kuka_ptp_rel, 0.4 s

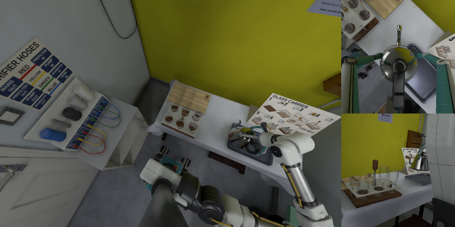R joints 129 84 -105 130 104 -83 116, 495 -335 210, 21 24 -95, 36 -92 -15, 146, tips 0 -56 199, 50 30 200, -108 64 182. Torso joints 255. Base. Camera 135 14 994, 31 18 -93, 48 -88 -1

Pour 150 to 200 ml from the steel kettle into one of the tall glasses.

PTP_REL {A1 1.54, A2 -5.54, A3 0.10, A4 3.35, A5 4.90, A6 -0.16, A7 -6.05}
GRIP(131.7)
SET_index({index_x -0.7, index_y 1.4, index_z 0.0})
SET_middle({middle_x -1.4, middle_y 0.8, middle_z 0.0})
